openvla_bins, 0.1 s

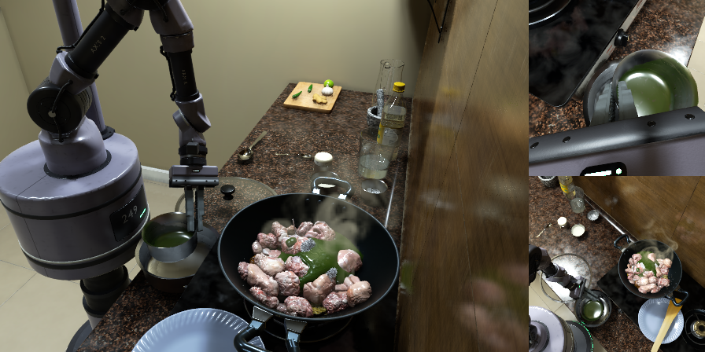R -164 120 964, 6 99 -16, -92 -1 -38, 8. Camera 764, 1 -83 -55

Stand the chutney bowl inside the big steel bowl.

128 139 135 128 128 128 1
